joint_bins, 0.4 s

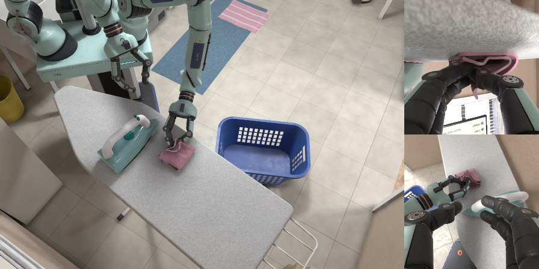R joints -80 33 -33 111 -38 31 135, 503 174 1135, 57 21 -80, 35 -94 0, 33, tips 0 -28 176, 15 26 178, -15 27 178. L joints 24 42 -5 126 -34 -68 -78, 652 268 917, 85 -42 -33, 44 90 -1, 0, tips 0 6 176, 15 -3 177, -15 -11 179. Torso joints 530. Camera 1287 215 2030, -50 13 -86, 24 97 1

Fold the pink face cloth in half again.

128 128 128 128 128 128 128 55 128 128 128 128 128 128 128 128 128 128 126 128 128 127 130 129 1 128 150 135 128 109 133 128 109 133 128
